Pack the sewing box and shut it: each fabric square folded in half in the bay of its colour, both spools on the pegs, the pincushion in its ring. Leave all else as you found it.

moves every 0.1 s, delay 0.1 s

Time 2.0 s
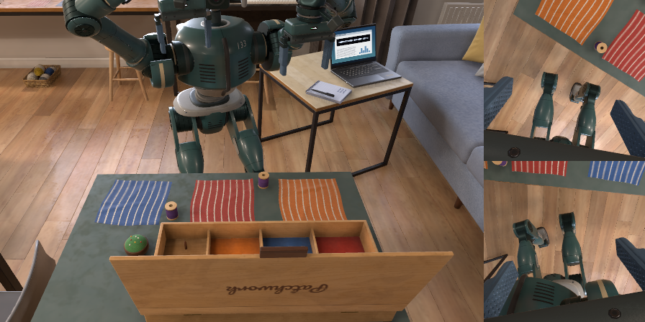C538 R464593486500600500406500465110e397573491 L541602474500600500406500465110e573581533

hold
B504501497
B513502490
B526504481
B539506471
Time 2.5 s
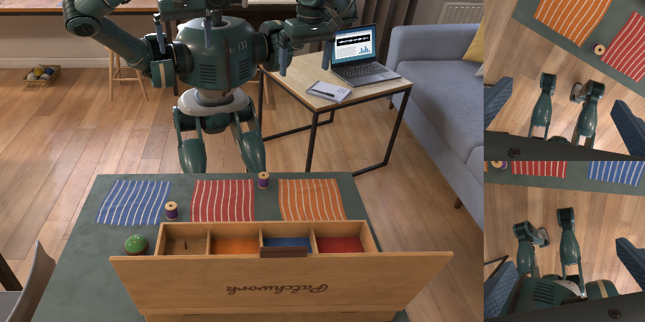C538 R463593484500600500406500467110e397573490 L541602470500600500406500467110e574581530

B550508463
B557509457
B563509454
B565509452
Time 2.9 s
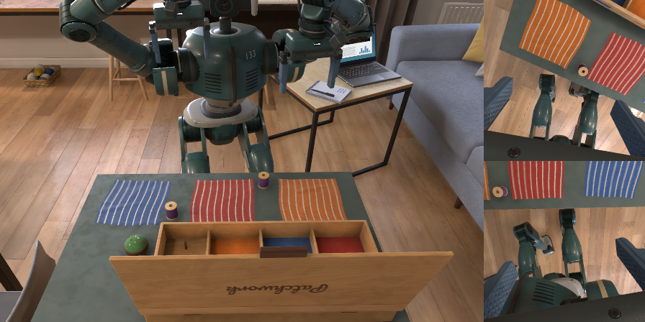C538 R464593466500600500403500477110e399573481 L540602444500600500403500477110e578581503

B563509453
B558509456
B551508461
B543506468
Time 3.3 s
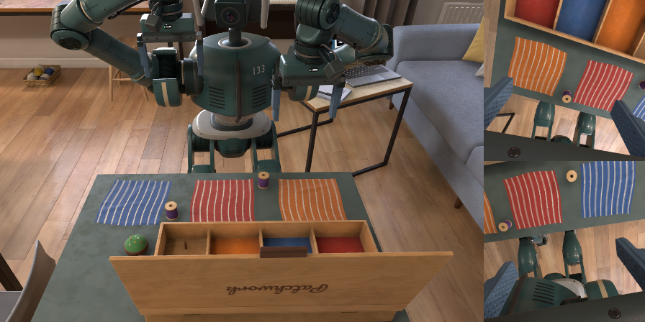C538 R462593445500600500400500491110e399573468 L534602413500600500400500491110e580581465

B531504477
B518503486
hold
hold
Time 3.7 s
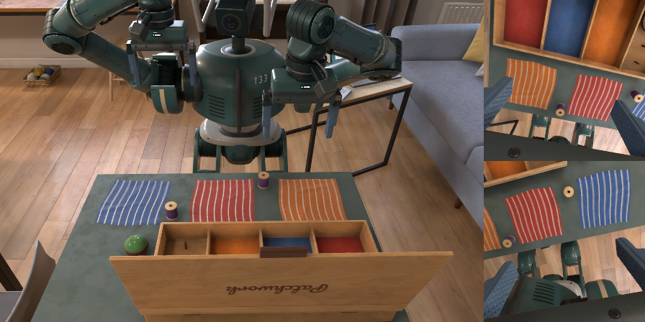C538 R459593435500600500400500497110e398573462 L529602399500600500400500497110e578581445

hold
hold
hold
hold
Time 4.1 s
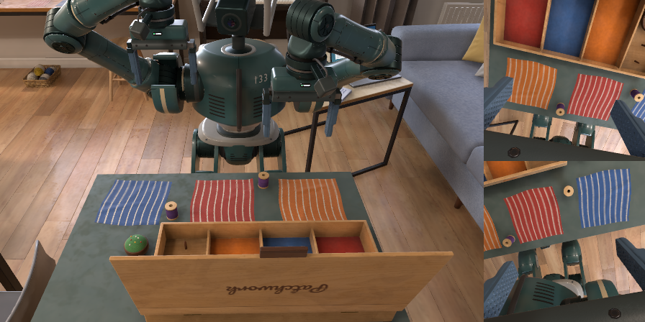C538 R459593436500600500400500497110e398573462 L529602400500600500400500496110e578581445

L501507510500500500492e511496507
L501516520500500500483e520493515
L502521527e524491519
L502524529500500500487e524495517
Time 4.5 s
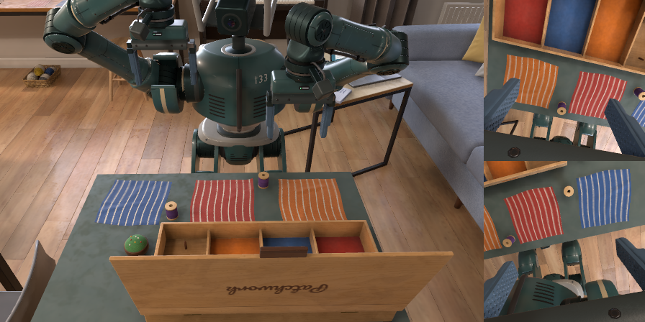C538 R460593436500600500400500497110e398573462 L530607405500600500400500497093e582580448

L502527531e525501513
L502531533501500500488e525507510
L502536534e523510509
L502541534501500500488e522512507
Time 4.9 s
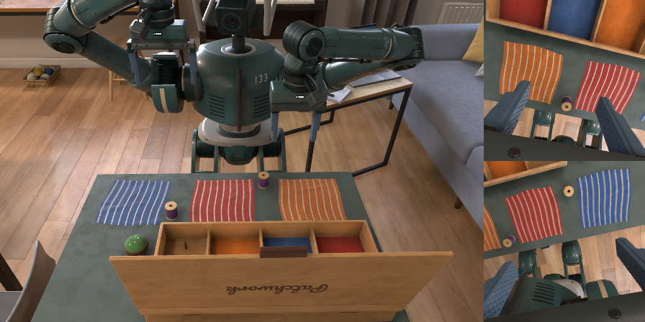C538 R460593436500600500400500497110e398573462 L530619418500600500400500497072e593579454

L501544531e519513505
L501546529500500500492e516513503
L501547526e513513501
L501547522500500501495e510514498
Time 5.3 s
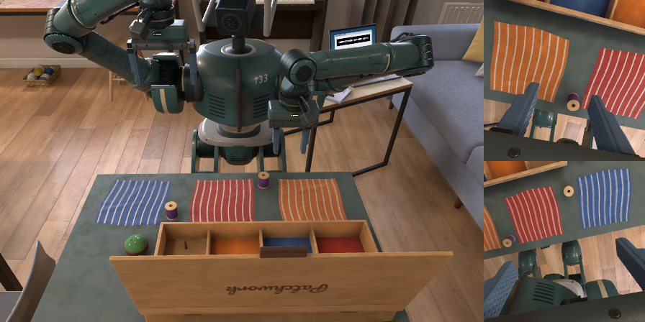C538 R459593436500600500400500497110e398574462 L531638431501600500400501496056e601585457

L501546518e507515495
L501543515501500500497e503514493
L500539513e501512493
L500535510e500512492
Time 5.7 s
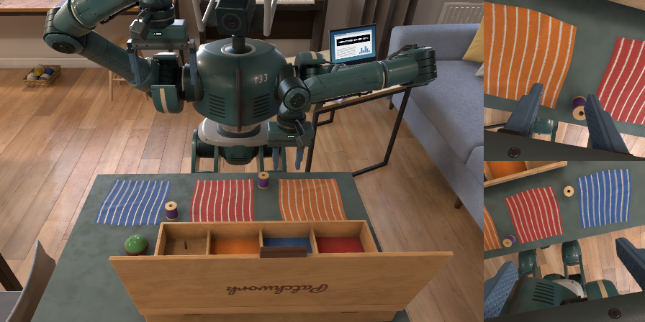C538 R459593436500600500400500497110e398573462 L531657439500600500400500496048e604590455

L500533508e498512491
L500529505e499510492
L500518503
L500506501500500500503
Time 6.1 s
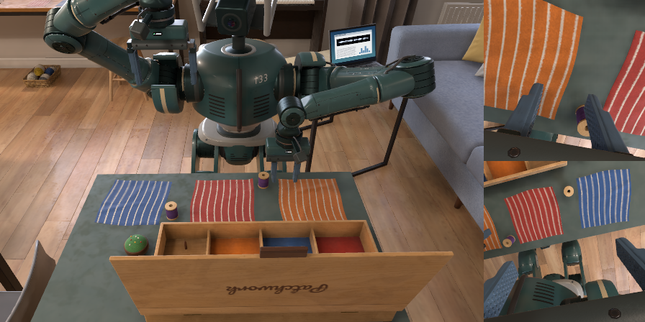C538 R459593436500600500400500497110e398573462 L531670442500600501400500496048e603595451

hold
L500499500500500500496
hold
hold
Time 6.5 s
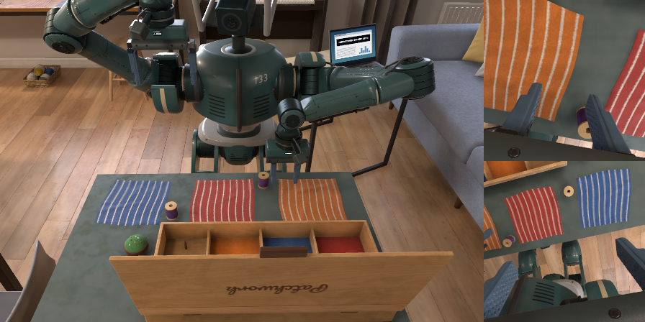C538 R459593436500600500400500497110e398573462 L531670442500600501400500496046e603596451

hold
L502507500
L503514500500500500496
L504521501
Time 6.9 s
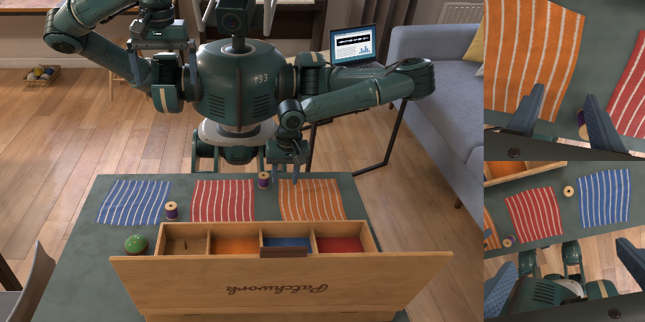C538 R459593436500600500400500497110e398573462 L532672442500600500400500496041e603596451

L504525501
L503527501
L502526500
L500522500e495508493
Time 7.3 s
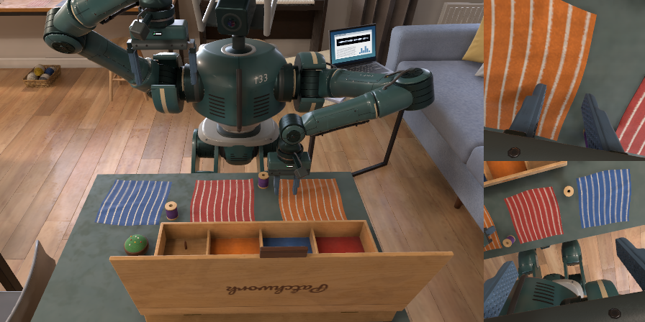C538 R460593436500600500400500497110e398573462 L533683442500600501400500496041e603602449

L500517500
L500510500
hold
hold
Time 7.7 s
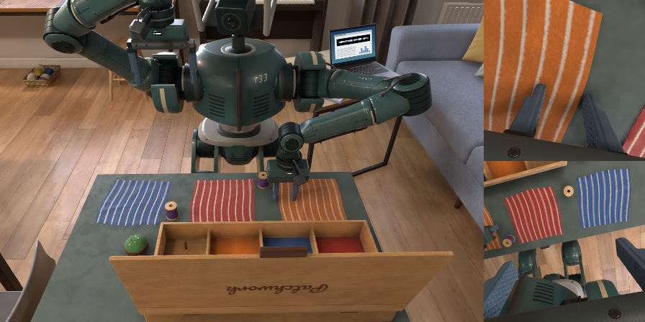C538 R459593436500600500400500497110e398573462 L533688442501600500400501496041e602604446

L501504500500500501488
L501503500500500501460
hold
hold
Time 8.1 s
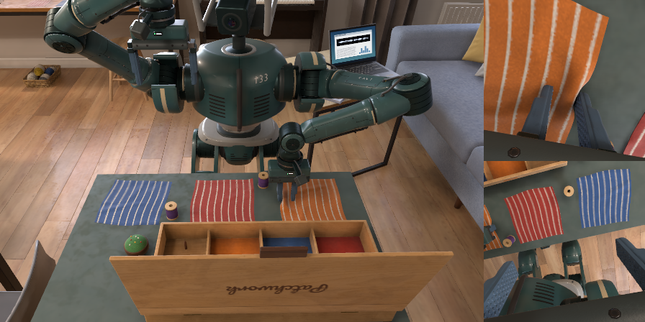C538 R460593436500600500400500497110e398573462 L534688442502600500400502496023e602604447

L497503500
hold
hold
hold
hold
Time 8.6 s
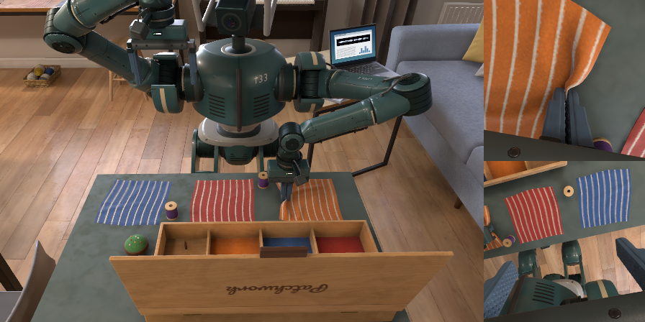C538 R459593436500600500400500497110e398573462 L533688442501600500400501496003e602604447

L500498500500500502500
L501493500500500504500
L502489500500500505500
L503486501500500505500
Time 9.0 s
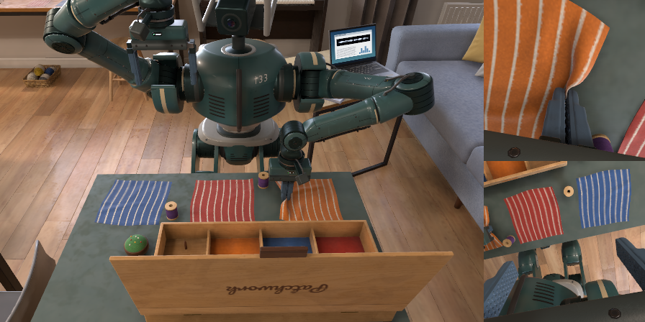C538 R459593436500600500400500497110e398573462 L534686442497600500400497496003e604604448

L505484500500500505500
L507483500500500506500
L510484500500500507500
L513484500500500508500
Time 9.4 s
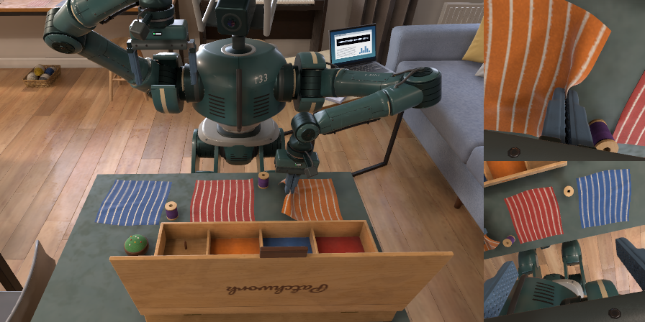C538 R459593436500600500400500497110e398573462 L536679442489599500401489496003e612604456

L516486500500500508500
L518488501500500508500
L519492501500500507500
L518494501500500506500
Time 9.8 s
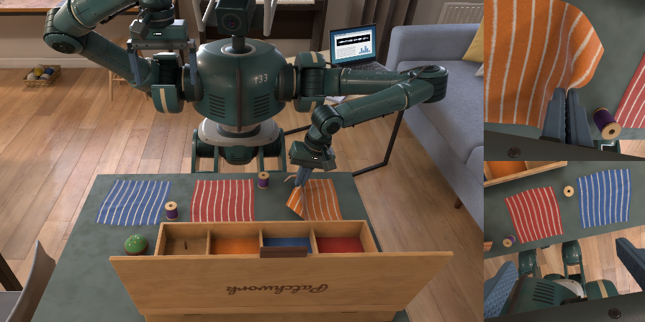C538 R459593436500600500400500497110e398573462 L543673442477597499403477496003e623609470

L516497500500500505500
L514498499500500505500
L512499500500500505500
L510500501500500504500
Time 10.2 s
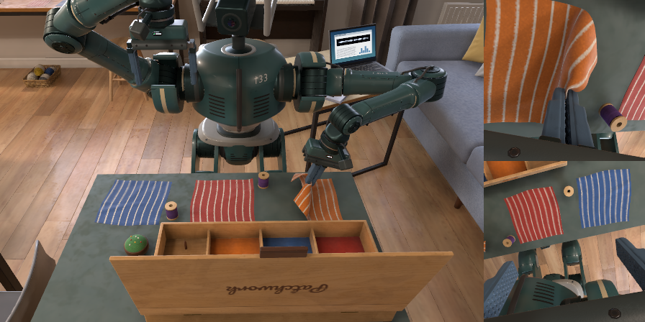C538 R459593436500600500400500497110e398573462 L549672442469595499405469496003e629615482

L507500501
hold
hold
hold
hold
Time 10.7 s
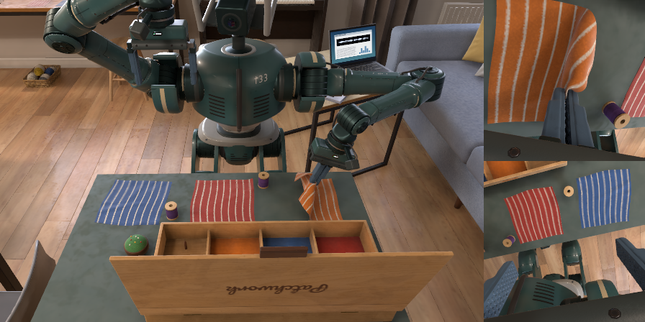C538 R459593436500600500400500497110e398573462 L552672443467594499406467497003e631618488

hold
hold
L503501500500500504500
L507501499500500508500
L510503500500500511500
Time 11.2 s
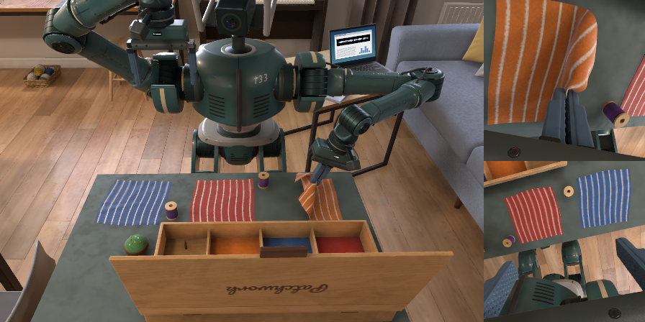C538 R459593436500600500400500497110e398573462 L553672443464593499407464497003e631618489

L511504500499500512500
L512506501500500514500
L514508500500500515500
L514511500500500516500
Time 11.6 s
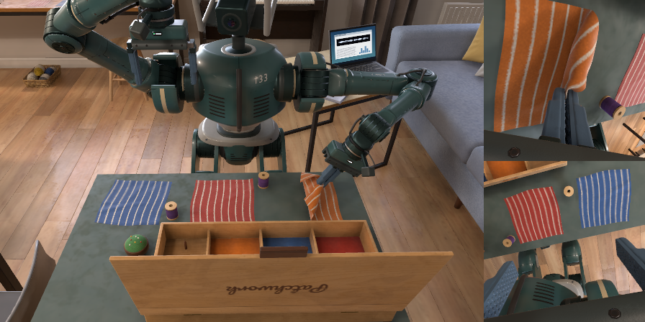C538 R459593436500600500400500497110e398573462 L557674443447585499415447497003e633625501

L513513500499500516500
L510514500499500515500
L507515501500500512500e499506511
L503513500500500509500e499505504
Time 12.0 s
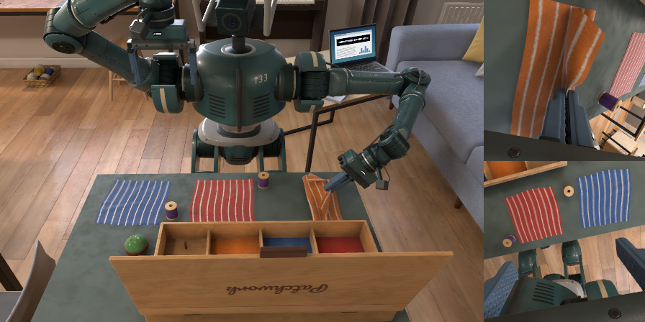C538 R460593436500600500400500497110e398573462 L562680443429571498429429498002e633629511

L501511500500500507500
L501507500
L501503500500500501500
L500500500
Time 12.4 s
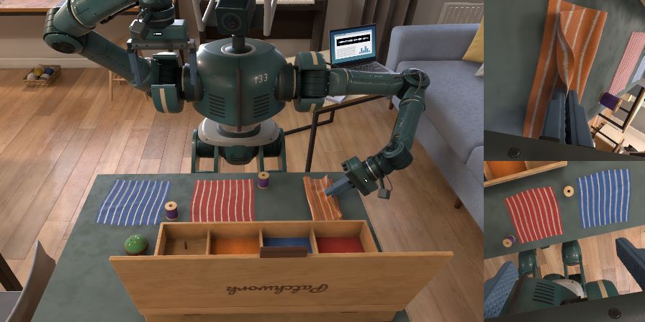C538 R460593436500600500400500497110e398573462 L563684443424565498435424498002e632630512

hold
hold
hold
hold
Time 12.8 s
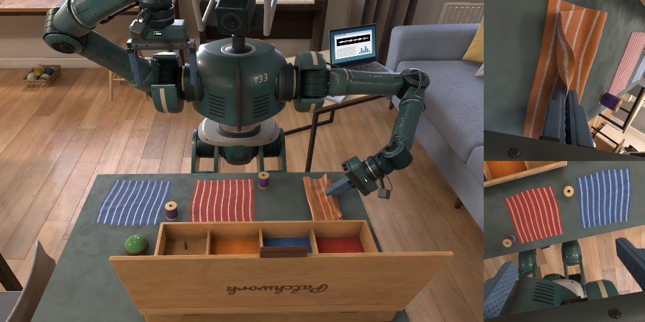C538 R459593436500600500400500497110e398573462 L563684443424565498435424498002e632630512

hold
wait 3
L500499500500500500514
L501498500500500500520
L502497500
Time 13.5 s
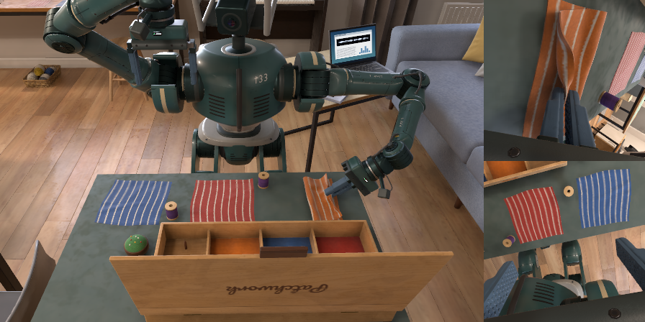C538 R459593436500600500400500497110e398573462 L563683443424565498435424498009e632630512

L504496500500500500510
L509493500
L514490500500500499500
L516488500500500497500
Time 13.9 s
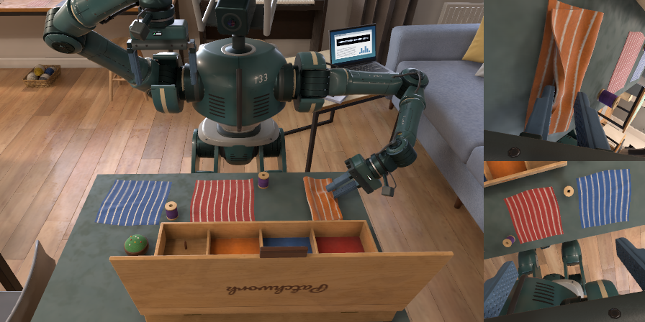C538 R459593436500600500400500497110e398573462 L566681443424565498435424498024e632631513

L514488500500500496500
L508488500500500495500
L503488500500500494504
L498487500500500491500
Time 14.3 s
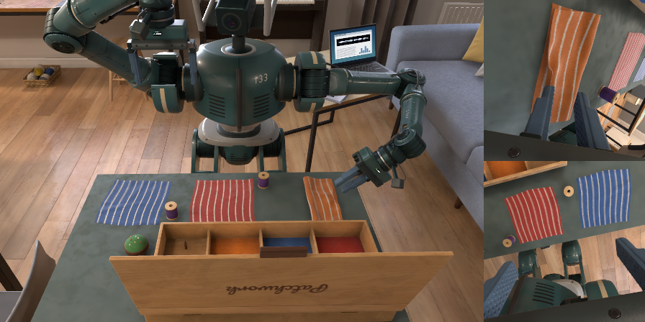C538 R460593436500600500400500497110e398573462 L571676443428570498430428498024e632632516

L496487500501500488504
L494487500501500485500
L493489500501500483500
L491492500500500482500
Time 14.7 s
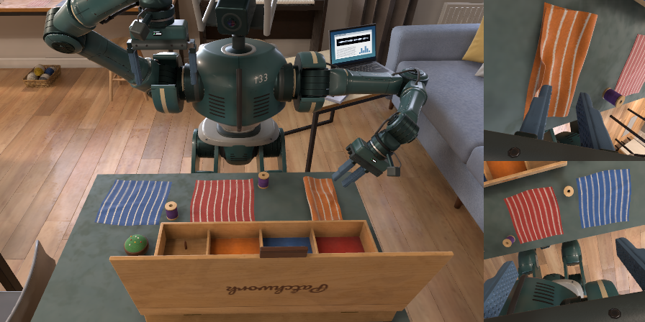C538 R460593436500600500400500497110e398573462 L569670443443582498418443497029e632630513

L490496500500500483503
L489498500500500484500
L488500499500500484500
L486501499501500485500
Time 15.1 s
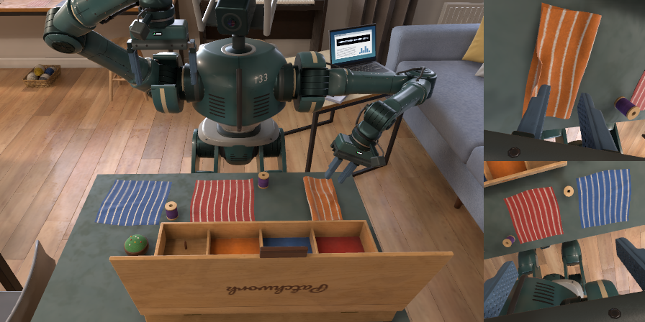C538 R460593436500600500400500497110e398573462 L565669443465594498406465497032e633625502

L484501500501500486500
L484501500500500488500
L484501500500501489505e487477464
L485501500500500490500e484478465
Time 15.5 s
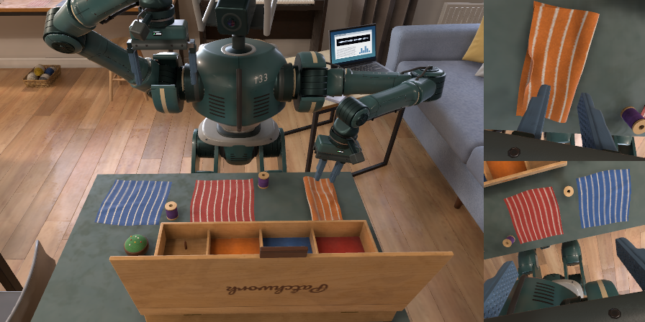C538 R459593436500600500400500497110e398573462 L558669443484599499401484496032e630617486

L485500500500500491500
L486500500501500492500
L488500500501500493500
L492500500500500495500
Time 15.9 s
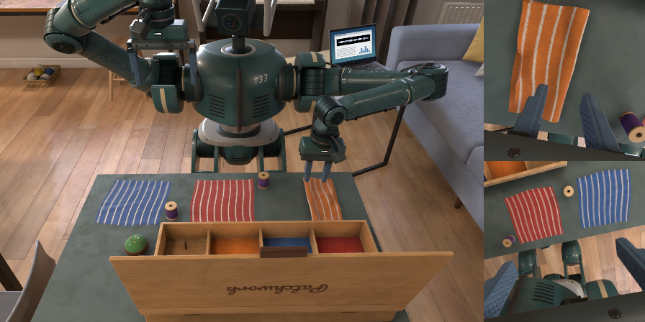C538 R460593436500600500400500497110e398573462 L552669443497600500400497497037e624608472

hold
L500500500500500500503
hold
L500500500500500500497
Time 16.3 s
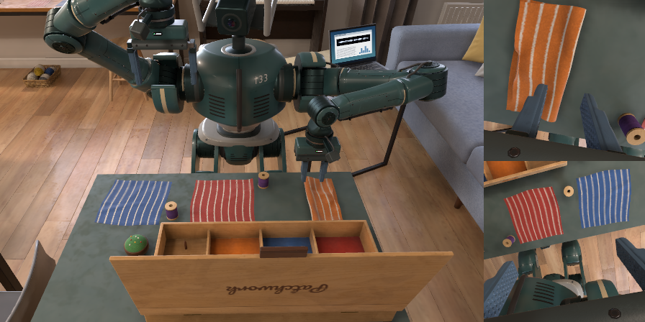C538 R460593436500600500400500497110e398573462 L551669443501600500400501496040e621606468

hold
hold
L501507499500500498500
L502515499500500496500
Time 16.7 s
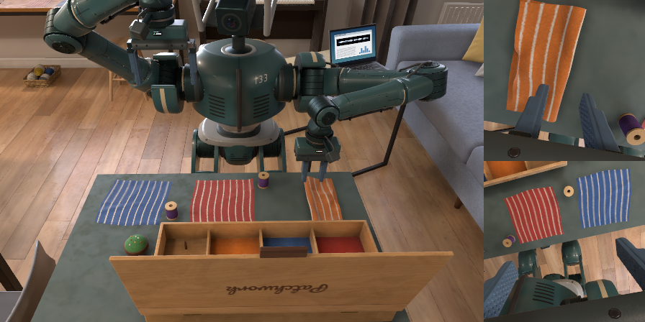C538 R460593436500600500400500497110e398573462 L551669443501600500400501496036e621606468

L503522500500500494500
L503525500500501494500
L502527501500500495500
L501526501e493506489
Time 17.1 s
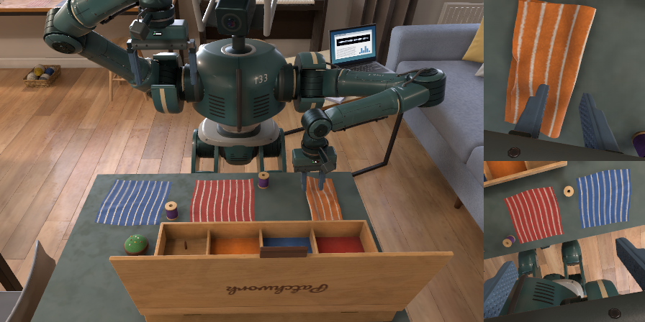C538 R459593436500600500400500497110e398573462 L552679442509600500400509497036e618608463

L500523501
L500518500
L500510500
hold
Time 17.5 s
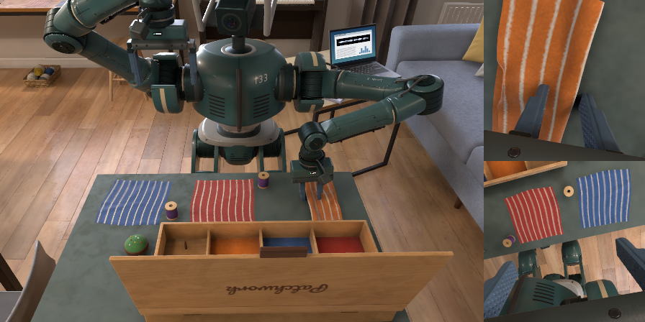C538 R459593436500600500400500497110e398573462 L552687443510599500401510496035e616611459

hold
L502503500501500500493
L504503500500500499485
L507502500500500499500
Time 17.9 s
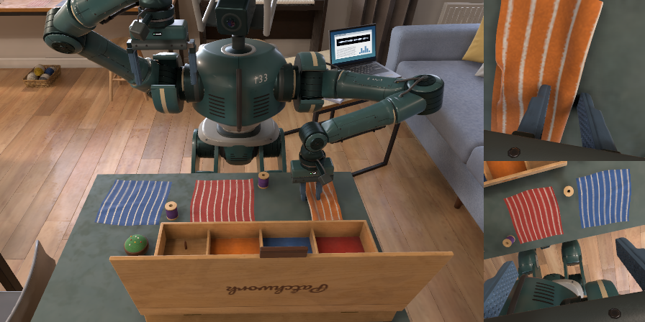C538 R459593436500600500400500497110e398573462 L552687443509600500400509497028e617611460

L508502500500500499489
L508501500
L507501500500500499494
L506500500
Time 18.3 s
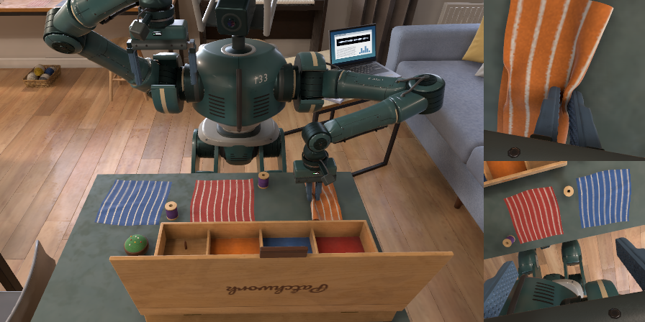C538 R459593436500600500400500497110e398573462 L554688443509600500401509497009e618612461

L505500501
hold
hold
L501501500
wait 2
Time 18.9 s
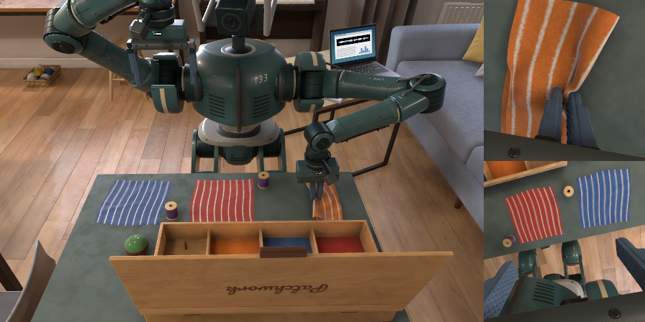C538 R459593436500600500400500497110e398573462 L556687443510600500401510497007e620612463

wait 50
L502493500500500498500
L504486500500500496500
L505480499500500496500
L504478500500500496500
